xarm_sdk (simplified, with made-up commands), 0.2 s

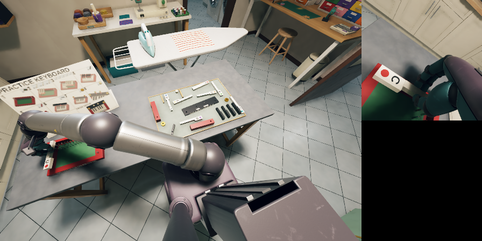R 381 683 78, -3 5 -100, 2 100 5, 8, tips 15 35 124, 23 59 125, 6 59 125, -10 43 56, -22 42 51. Base. Head -20 60. Camera 4 134 666, 47 -18 -87, -35 -94 0
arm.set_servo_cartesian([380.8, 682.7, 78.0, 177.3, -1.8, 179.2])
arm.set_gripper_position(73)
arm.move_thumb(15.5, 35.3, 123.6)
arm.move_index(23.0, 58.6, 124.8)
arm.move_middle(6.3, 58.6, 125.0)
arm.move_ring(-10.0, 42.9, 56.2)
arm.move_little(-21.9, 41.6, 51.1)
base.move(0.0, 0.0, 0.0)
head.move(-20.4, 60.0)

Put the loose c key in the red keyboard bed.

arm.set_servo_cartesian([377.7, 681.3, 73.4, 176.7, -1.4, 180.0])
arm.set_gripper_position(0)
arm.move_thumb(17.2, 49.0, 118.7)
arm.move_index(21.8, 51.3, 122.6)
arm.move_middle(6.1, 52.1, 121.8)
arm.move_ring(-10.1, 43.1, 56.1)
arm.move_little(-21.1, 40.8, 51.9)
